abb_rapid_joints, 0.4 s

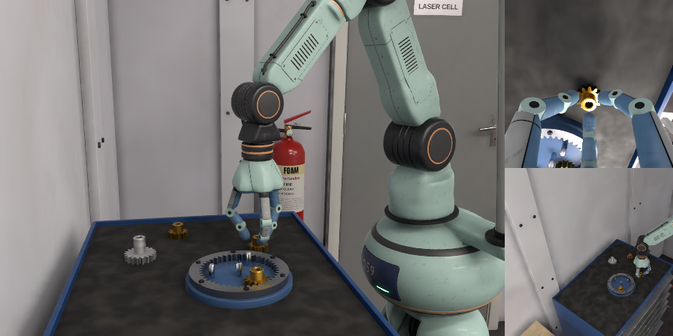R joints -11 14 117 -2 43 -134, 396 77 34, -1 -1 -100, -83 56 1, 30, tips 0 -24 147, 19 11 147, -19 11 147. Torso joints 289. Base. Camera 709 926 364, -33 -92 -22, -94 33 0
MoveAbsJ [-11.0,13.5,117.0,-2.3,43.4,-133.5], vmax, fine, tool0;
g_MoveTo 29.6;
Set_thumb [0.0,-23.8,147.0];
Set_index [19.2,10.9,146.9];
Set_middle [-19.5,11.4,146.6];
Set_torso [289.1];
Set_base [0.0,0.0,0.0];

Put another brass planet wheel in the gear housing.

MoveAbsJ [-11.0,14.2,117.3,-2.4,42.4,-133.4], vmax, fine, tool0;
g_MoveTo 3.7;
Set_thumb [0.0,-13.9,147.0];
Set_index [11.5,6.4,146.9];
Set_middle [-13.1,7.1,146.5];
